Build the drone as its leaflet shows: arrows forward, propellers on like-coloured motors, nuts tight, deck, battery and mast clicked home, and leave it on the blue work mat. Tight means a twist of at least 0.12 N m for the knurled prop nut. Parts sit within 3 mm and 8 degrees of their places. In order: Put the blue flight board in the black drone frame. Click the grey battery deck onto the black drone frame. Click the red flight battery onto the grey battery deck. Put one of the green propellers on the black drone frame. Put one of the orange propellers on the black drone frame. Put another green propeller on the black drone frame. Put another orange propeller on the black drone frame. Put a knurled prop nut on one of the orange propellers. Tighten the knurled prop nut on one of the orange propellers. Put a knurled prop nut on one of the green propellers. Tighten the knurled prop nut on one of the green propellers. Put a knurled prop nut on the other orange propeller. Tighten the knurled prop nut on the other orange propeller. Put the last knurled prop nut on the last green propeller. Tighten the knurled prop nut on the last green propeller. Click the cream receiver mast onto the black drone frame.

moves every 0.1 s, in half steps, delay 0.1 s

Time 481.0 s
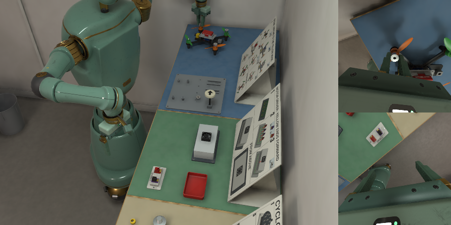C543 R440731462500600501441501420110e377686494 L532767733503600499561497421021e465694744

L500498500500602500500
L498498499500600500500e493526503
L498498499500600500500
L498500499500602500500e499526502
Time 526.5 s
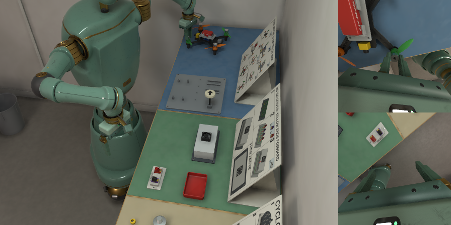C543 R441732462500600501441501420110e377686494 L512767699499600497423497436021e459705745

L500498500500600500500
L500498500500602500500e496528500
L499498502500602500500
L499498502500600500500e497526498
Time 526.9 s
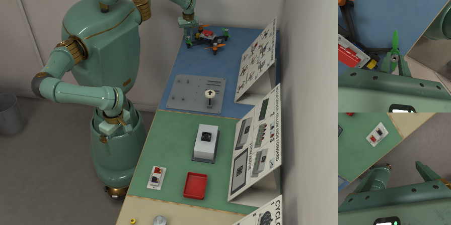C543 R441732462500600501441501420110e377686494 L514767700497600498400497507021e459711744

L500498500500602500500e500530496
L498498499500602500500
L498500499500602500500e499526494
L500498500500602500500e500536493
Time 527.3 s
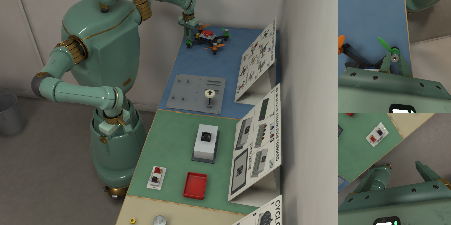C543 R441732462500600501441501420110e377686494 L516767699497600501433497574021e458717744

L500498500500602500500
L500498500500602500500e499528494
L499498502500602500500
L500498500500600500500e498534492
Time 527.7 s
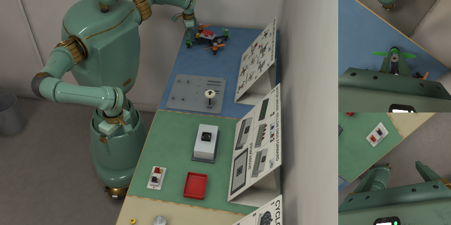C543 R441732462500600501441501420110e377686494 L516767697498600503504497600021e458723742

L500498500500600500500
L500498500500602500500e499534490
L500498500498602499500
L500498500500580500500e502528489
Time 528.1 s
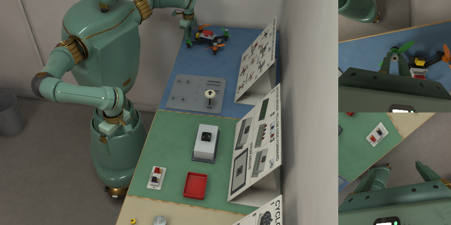C543 R441732462500600501441501420110e377686494 L515767696501600503572497570021e458731740

L500498500500538500500
hold
hold
L499498502500500500514
